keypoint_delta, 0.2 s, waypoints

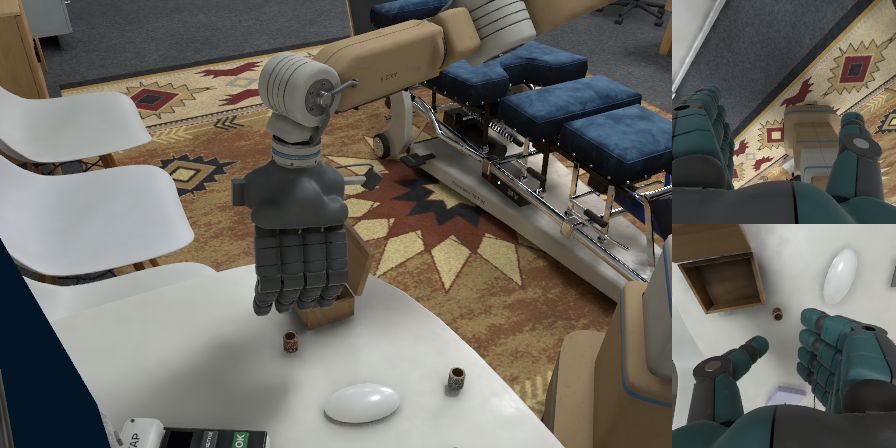R -61 567 618, -8 99 -15, 30 -12 -95, 42, tips 0 -36 180, 43 32 183, 14 32 183, -14 32 183, -43 32 183. L 801 500 177, 0 100 0, -94 0 33, 156, tips 0 97 180, 43 -93 183, 14 -93 183, -14 -93 183, -43 -93 183. Camera 1450, 0 60 80, 100 -1 0

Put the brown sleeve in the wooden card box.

R500521501t500500500i500500500m500500500r500500500l500500500 L500520500500501500501501500
